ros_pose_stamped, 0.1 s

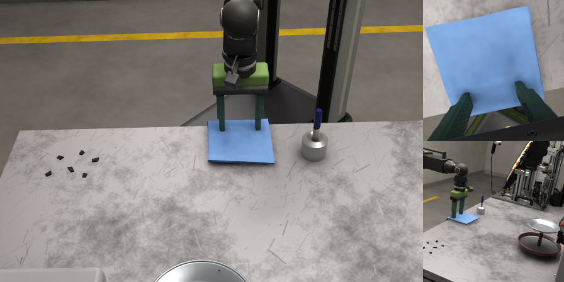R 577 400 19, 0 0 -100, 71 -71 0, 66. Camera 1201 975 756, -50 -54 -68, -71 71 -4
pose: {position: {x: 0.5765, y: 0.3996, z: 0.0188}, orientation: {x: -0.924, y: -0.381, z: 0.000, w: 0.000}}
gripper: {position: 0.0659}

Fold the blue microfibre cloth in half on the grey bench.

pose: {position: {x: 0.5813, y: 0.4055, z: 0.0188}, orientation: {x: -0.924, y: -0.381, z: 0.001, w: 0.000}}
gripper: {position: 0.0660}
